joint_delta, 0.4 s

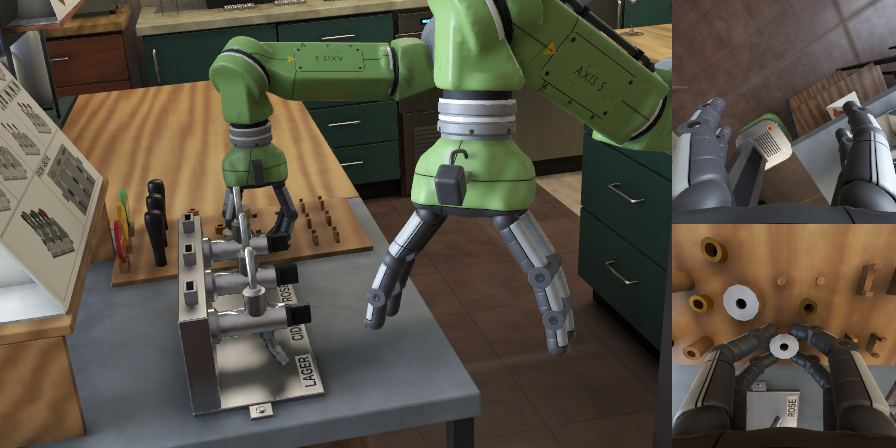R joints 1 5 42 49 140 118 -42, 554 -204 25, 1 0 -100, -100 -2 -1, 12, tips 18 -14 146, 18 14 146, -18 15 146, -18 -14 146. L joints 21 -25 64 85 109 152 -121, 422 360 169, 11 16 -98, 84 -54 0, 126, tips 18 74 147, 18 -74 147, -18 -74 147, -18 74 147. Torso joints 809. Base. Camera 607 924 501, -13 -92 -38, -98 17 -7

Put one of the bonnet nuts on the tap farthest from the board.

R500500500500500500500488t500523488i500468482m500467482r500531482 B500500500
